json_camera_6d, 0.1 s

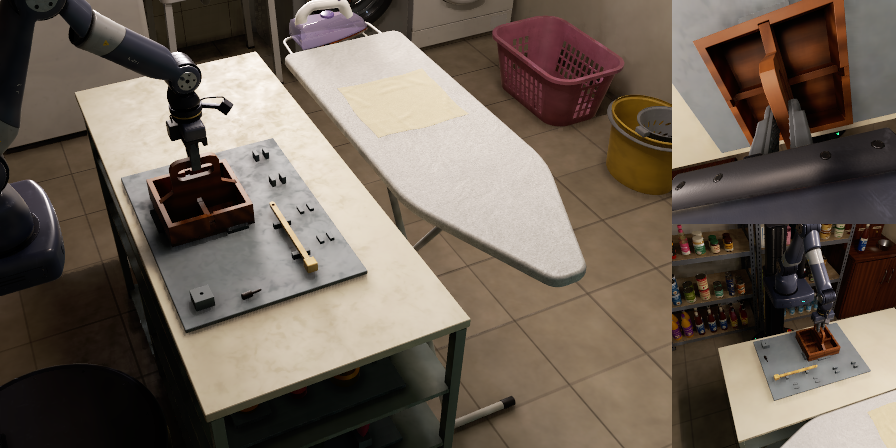R -314 -137 1808, 1 76 65, 41 58 -70, 13. Base. Camera 1198, -2 -77 -64
{"arm": {"position": [-0.314, -0.137, 1.808], "rotation": [0.910, -0.277, 0.308, 0.413, 0.584, -0.698], "gripper": 0.013}, "base": [0.000, 0.000, 0.000]}

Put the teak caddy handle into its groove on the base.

{"arm": {"position": [-0.315, -0.137, 1.808], "rotation": [0.910, -0.276, 0.308, 0.413, 0.584, -0.699], "gripper": 0.046}, "base": [0.000, 0.000, 0.000]}
